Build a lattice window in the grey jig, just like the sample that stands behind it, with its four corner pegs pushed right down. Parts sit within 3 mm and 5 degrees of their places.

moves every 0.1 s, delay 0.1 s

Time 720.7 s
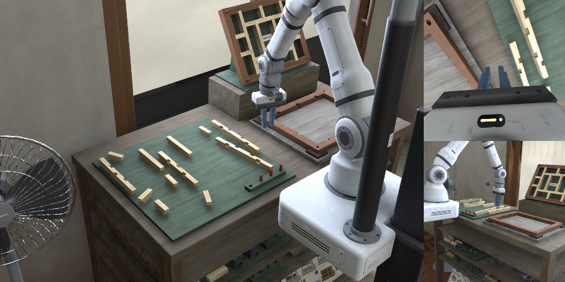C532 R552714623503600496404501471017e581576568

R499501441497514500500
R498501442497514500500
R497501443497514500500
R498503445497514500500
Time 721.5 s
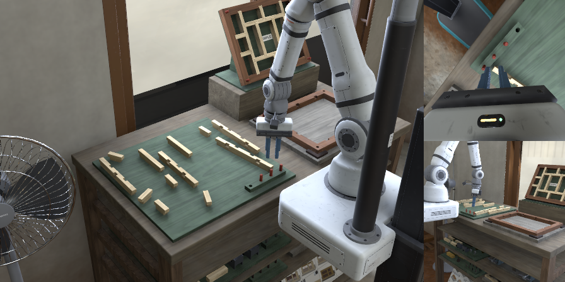C532 R551716580500599488400501509017e578568552

R499513487499503501500
R499511495
R499506498
hold
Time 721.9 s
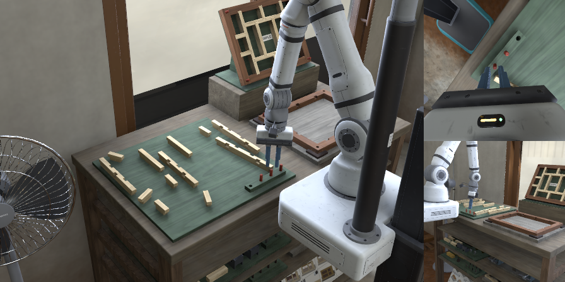C532 R550721576499599487401501513017e574570553

hold
R500502498
R499504498
R499508498
R499510498
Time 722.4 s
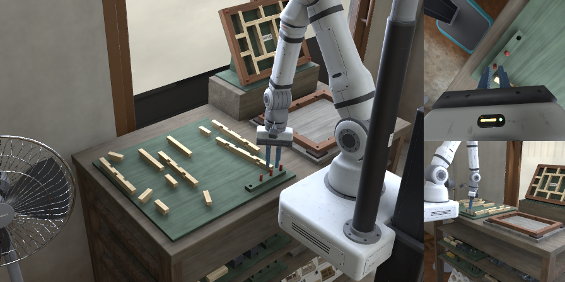C532 R550721576499599487401501513017e574571554

R499511498499500501500
R499511497
R499509496
R499507496
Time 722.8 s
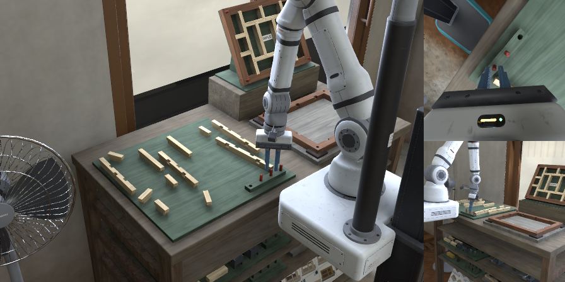C532 R550725576499599487401501512017e571573558

R499505497
hold
hold
hold
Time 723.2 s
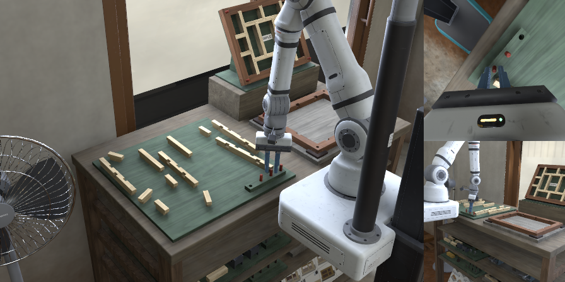C532 R550727576499599487401501512017e570575559

hold
hold
R499503496
hold
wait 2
